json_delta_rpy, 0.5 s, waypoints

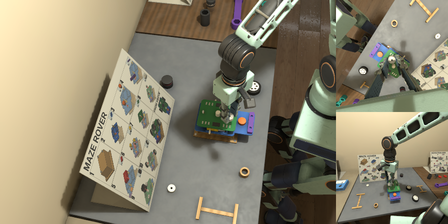R 294 186 171, 0 1 -100, 42 91 0, 24. Base. Camera 148 757 1140, 28 -44 -85, -90 -42 -8

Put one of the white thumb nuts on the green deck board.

{"arm": {"position": {"x": -1.0, "y": -37.8, "z": -4.0}, "rotation": {"roll": -0.1, "pitch": 0.0, "yaw": 24.7}, "grip": 0.15}, "base": {"forward": -0.2, "left": 0.0, "turn_left": 0.0}}
